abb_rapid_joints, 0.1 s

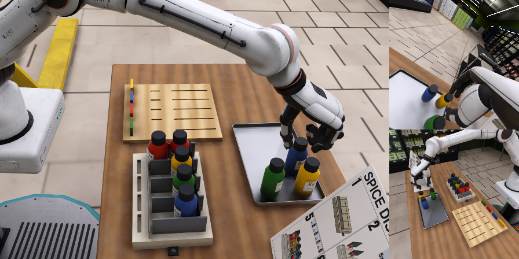R joints 15 40 64 4 49 -39, 835 -135 1015, -1 1 -100, 100 6 -1, 41, tips 22 35 177, 33 97 178, 9 97 177, -14 57 94, -30 56 84. Torso joints 505. Base. Camera 534 -839 1644, 5 76 -65, 100 -1 6
MoveAbsJ [14.5,40.1,63.9,3.7,49.1,-39.4], vmax, fine, tool0;
g_MoveTo 40.7;
Set_thumb [21.8,35.1,176.6];
Set_index [33.4,97.2,178.1];
Set_middle [9.1,97.0,177.4];
Set_ring [-13.8,56.7,93.9];
Set_little [-30.5,55.9,84.5];
Set_torso [505.0];
Set_base [0.0,0.0,0.0];

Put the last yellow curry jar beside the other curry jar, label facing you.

MoveAbsJ [12.9,43.7,59.4,-3.1,47.2,-26.9], vmax, fine, tool0;
g_MoveTo 40.6;
Set_thumb [21.9,35.0,176.6];
Set_middle [9.1,97.1,177.3];
Set_ring [-13.8,56.6,93.9];
Set_little [-30.3,55.9,84.6];
